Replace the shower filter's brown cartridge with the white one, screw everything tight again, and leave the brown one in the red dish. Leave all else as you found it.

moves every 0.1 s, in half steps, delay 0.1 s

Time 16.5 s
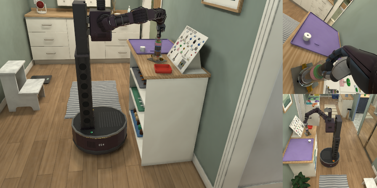C528 R541601693501600500504500600025t514521604i520558605m506560605r492535547l482535543e505557614

R499498503501376502500t500526491m499486495e547516577
R499498503501410502500t499525491i499487497
R498496505500458500500t499524492i499488497
R497496504498488501500t497521493i499490497m500488496
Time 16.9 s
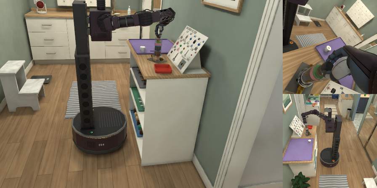C528 R540601692500600502447498585024t515521604i521557605m505559605r491536547l482535543e511560624

Rt497518495i498493498m500490497r500500499
R498498505t496513497i499495499m500492498
Rt496509498i499497499m500494498
R499500503500500500500t496509498
hold
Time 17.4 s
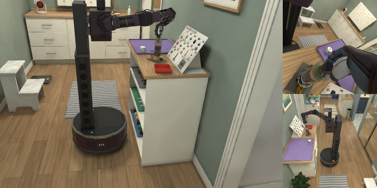C528 R540601692500600503446498584026t514520605i520558605m505560606r491536547l482535543e511560625

hold
hold
R498498505498502501500t497506499i500498500m500496499
R498498505496512500500t499502500i500499500m500499500
R498500505496554500500t500499500i500501500m500501500
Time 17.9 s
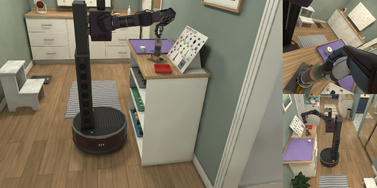C528 R540600692500600502449498586027t513520605i520558605m505560606r491536547l482535543e511560624

R497500506496596500500t500497500i500504500m500504500e459472438
R495498503498616501500t500494500i500506500m500506500r500500501
R493496504500616500500t500492500i499508500m500507500l500499501
R494498506502608499500t500494500m500503500r500498505l501498505e458440473
